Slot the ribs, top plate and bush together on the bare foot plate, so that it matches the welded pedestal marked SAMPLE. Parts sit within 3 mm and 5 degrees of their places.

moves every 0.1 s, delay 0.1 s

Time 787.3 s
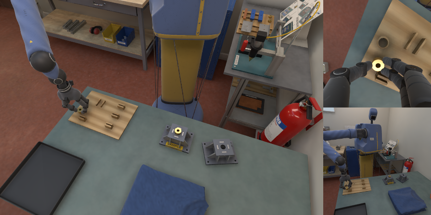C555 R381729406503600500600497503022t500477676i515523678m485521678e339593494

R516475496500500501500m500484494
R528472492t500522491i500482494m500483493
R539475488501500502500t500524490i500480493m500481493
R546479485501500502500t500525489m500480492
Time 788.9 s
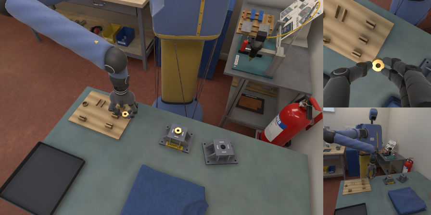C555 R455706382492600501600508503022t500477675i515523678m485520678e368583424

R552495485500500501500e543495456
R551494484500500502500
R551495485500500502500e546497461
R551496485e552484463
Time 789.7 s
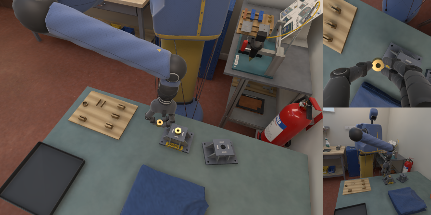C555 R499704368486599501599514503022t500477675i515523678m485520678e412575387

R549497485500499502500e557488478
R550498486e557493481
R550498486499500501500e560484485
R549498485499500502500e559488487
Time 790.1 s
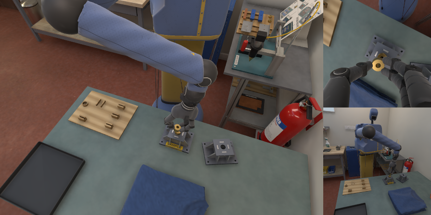C555 R520704361483599502598517504022t500477675i515523678m485520678e437570377

R550499485500500502500e554500489
R551499485500500501500
R550500486499500501500e559498494
R550500485499500502500e564490498
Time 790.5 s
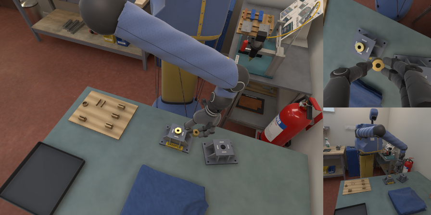C555 R541704354480598502598520504022t500477675i515523678m485520678e462567372

R551500485499500502500e563497500
R551502486e558508501
R547503486499500501500e552512502
R540506488
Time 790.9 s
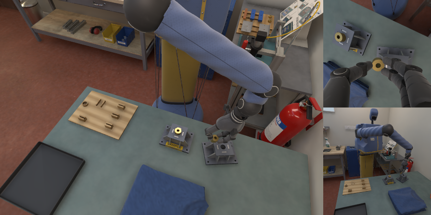C555 R563705347477597502597523504022t500477675i515523678m485520678e489565371

R530507491
R517509496499499500500
R506507499
R501503500
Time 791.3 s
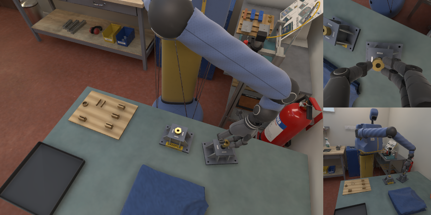C555 R574710344476597502597524504022t500477675i515523678m485520678e504571372

hold
hold
hold
hold
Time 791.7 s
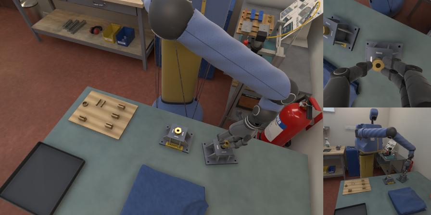C555 R574710343476597501597523504022t500477675i515523678m485520678e504572372

hold
R500498501
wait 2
R499503501501501500500
R498507501
R499507501
R500505501
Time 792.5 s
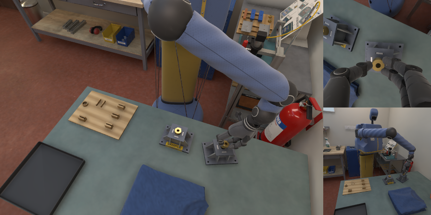C555 R573712343477597502597523504022t500477675i515523678m485520678e504573372

R502503501
R504501501500500499500
R503499501500500496500
R500499501500500492500
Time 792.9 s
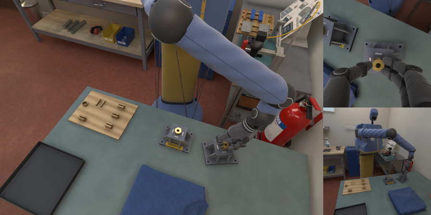C555 R574714343477597502597523504022t500477675i515523678m485520678e504575372

R497499501500500488500
R495499501500500486500
R494500501500500487500
R494500501501500488500e459507498
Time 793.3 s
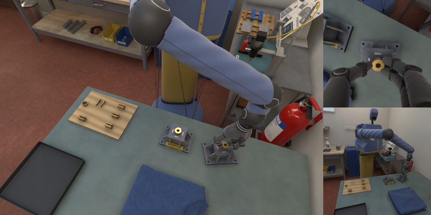C555 R573714343492600502600508504022t500477675i515523678m485520678e488576370

hold
hold
R501499501500500499500
hold
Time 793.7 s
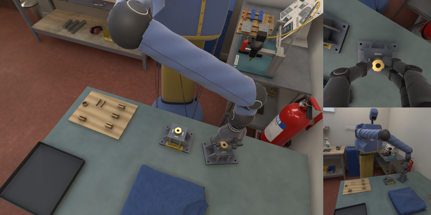C555 R572714343502600503600498504022t500477675i515523678m485520678e478577369

hold
hold
R501501502500500499500
R500502502
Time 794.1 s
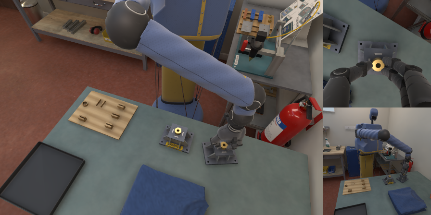C555 R571714343503600503600497504022t500477675i515523678m485520678e476577369

R500502501499500499500
R501501501
R501500501
hold
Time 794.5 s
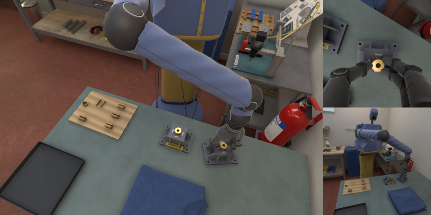C555 R571716343505600502600495504022t500477675i515523678m485520678e475578369

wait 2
R501500501t500518492i500484494m500485494
Rt500506498i500494498m500495498
Rt500499500i500501500m500501500
Rt500498500i500502500m500502500
Rt500497500i500503500m500503500
Rt500496500i500504500m500504500
Rt500487500i500512500m500515500
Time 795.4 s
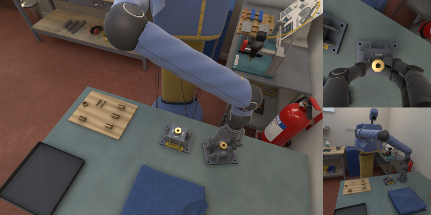C555 R571716343505600502600495504028t500474676i515526678m485524678e475579369

Rt500484501i500512500
Rt500484501
Rt500488501m500504500
R501498501t500500501i500501500
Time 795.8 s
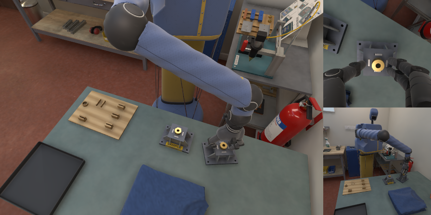C555 R571716343505600502600495504058t500457676i515538678m485537678e475579369

R501493501t500505500
R501485501
R501472501
R501461501
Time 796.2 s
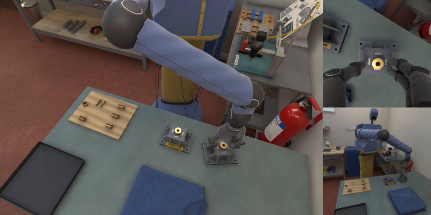C555 R571712343505600502600495504056t500460677i515538678m485538678e474577370

R501456501e496473504
R501457501e497471505
R502465501
R502476501
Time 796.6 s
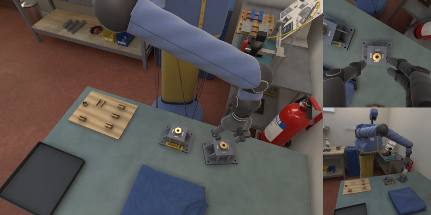C555 R571694343505600501600495504056t500460677i515538678m485538678e471565371

R501489501
hold
hold
hold
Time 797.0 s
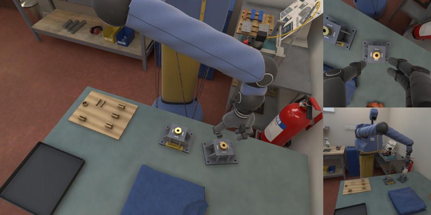C555 R571690343505600502600495504056t500460677i515538678m485538678e471561372

hold
hold
hold
R502499501
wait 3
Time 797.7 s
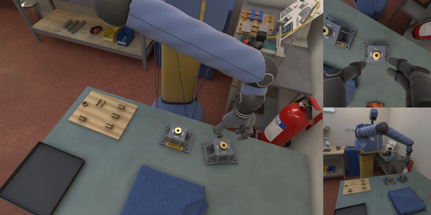C555 R571690343505600502600495504056t500460677i515538678m485538678e471561372

hold
hold
hold
hold
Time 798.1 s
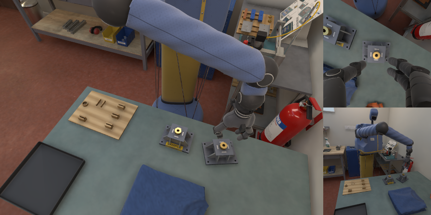C555 R571690343505600502600495504056t500460677i515538678m485538678e471561372

hold
hold
hold
hold
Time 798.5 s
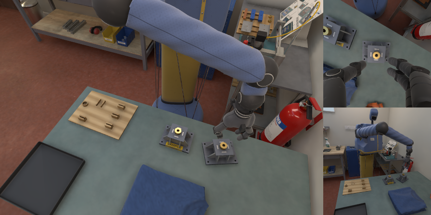C555 R571690343505600502600495504056t500460677i515538678m485538678e471561372

done
